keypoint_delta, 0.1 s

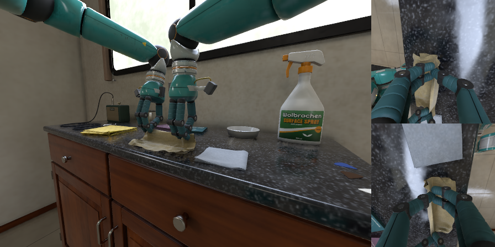R -3 80 370, 0 100 5, -54 4 -84, 0, tips 0 -4 142, 12 5 144, -12 5 144. L -116 79 453, -12 98 -18, 53 22 82, 0, tips 0 4 141, 12 -5 144, -12 -6 145. Head 33 8. Camera 940, 0 14 99, 100 0 0

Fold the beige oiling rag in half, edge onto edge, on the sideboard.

R511513509498499513498501513t500518489i500486493m500484492 L512514519495498493496497494t500483490i500516492m500517492
